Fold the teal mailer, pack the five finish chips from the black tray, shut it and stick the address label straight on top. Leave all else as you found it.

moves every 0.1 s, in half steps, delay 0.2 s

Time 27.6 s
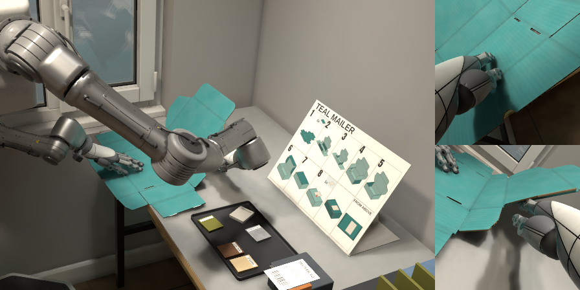C530 R521748631491598520458478588039t530605601i526653607m505666610r481656605e493674534 L434768641506600502412506453042t531394600i529343603m503329603r480342603e324722651

R437480495491494495500 Lt499503503r501504505
R434492505489496495500i505502497 Li500502503m505509511
R433502514489498495500i504502497 Lt499502502m505510512r501504504
R436508515491498495500i503500500 Lt499503504m504511512
R439516511495498497500 Li500502502m504511512
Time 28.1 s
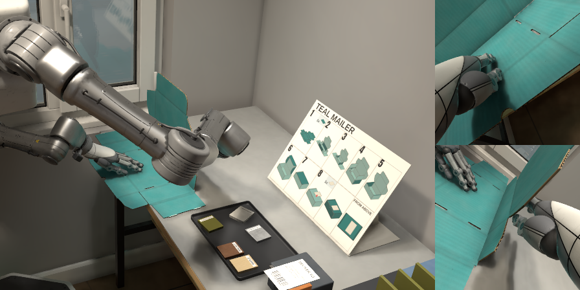C530 R505745630494599510454488588041t530604601i530656601m505666610r481657605e494669527 L434767641506600502412506454041t531394599i529344604m504331606r481343605e324722651

R444524506498498498500i500499502 Lt499503505i501503502m504511512r501503504
R450532501i498499503 Lt499502503i501502501m504512513r501502503
R457536496i497499502 L494516499t499503504m504513513r501503503
R463540495500500498500 Li500502502m504513513r501502502
R471540496t501504496i499499501
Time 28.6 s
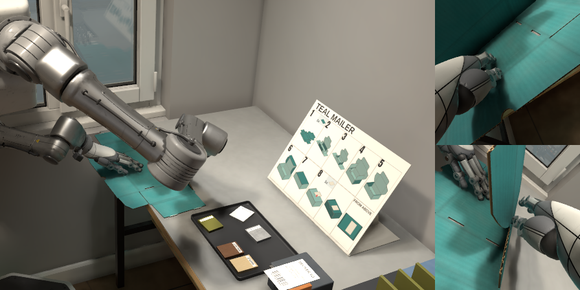C530 R492751630495600508453490588043t530602604i530656604m505666610r481657605e491673526 L434767642506600502412506453039t531394600i529346605m504332607r481345606e324722651

R475538497 Lt499504504m504514514
R476544499t501505494
R476542499 Lm505514514r501501501
R482532501t501502498 Lt499502503
Lr501500500
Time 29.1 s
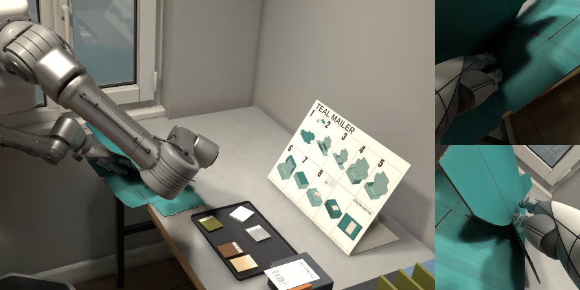C530 R488758628494599511455487588037t531608597i529655605m505666610r481656605e488677524 L434767642507600502412507452038t531395600i529347607m500334609r481345607e324722651

Rt499498503 Lm509513513r501500500
Rt500499502 Lt499504504i500499500m510513513
Rt499498502 Lm511513513r501499500
Rt499497503 Lt499504505i501498498
Rt499496504 Lt499503504i500499498m512513513r500499499
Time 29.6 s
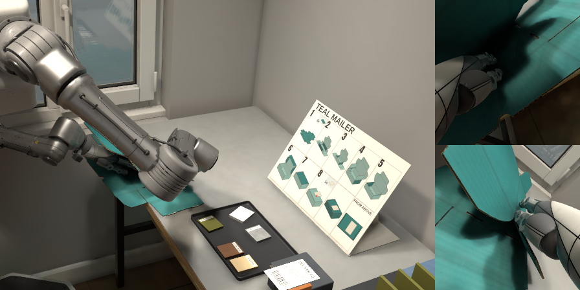C530 R487758628493599512455486588035t532609595i529655605m505666610r481656605e487678524 L434767642507600503413507452039t531395600i529346606m500334610r482344606e323722650

Rt499495506 Lm513514513r499500499
Rt498494508 Lr499500499
Lt499504505m514514513r499498497
Rt498494508 Lm514514513r499498496
Rt498493509
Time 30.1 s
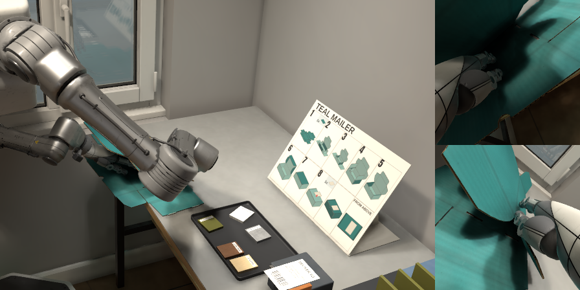C530 R487758628493599512455486588036t531608596i529655605m505666610r481657605e487678524 L434767642507600503413507452039t531395601i529345604m502335610r482346608e323722650

Lt499505506m513514513r498497495
Rt498492509 Lt499505505m511514513r498497495
Lr498497495
Rt498492509 Lm510514513r499498494
R491514505t498493509
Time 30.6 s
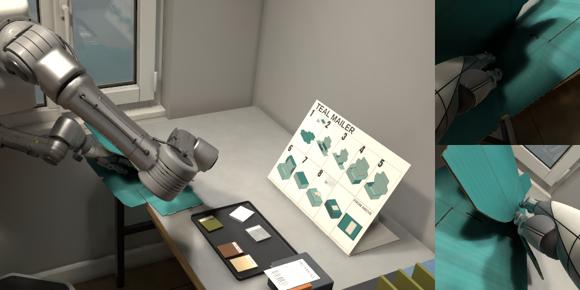C530 R487758628493599512455486588037t531607597i529655605m505666610r481656605e487678524 L434767642507600502413507452039t531395600i529345604m506334610r480345607e324722651

R501498510t498491511 Lr500499497
R514486516 Lm509514513r501501502
R527480520t498492509e520482525 Lt499504505
R537482521t498494507 Lt499505505
R539490521 Lt499505506m508515514r500499500
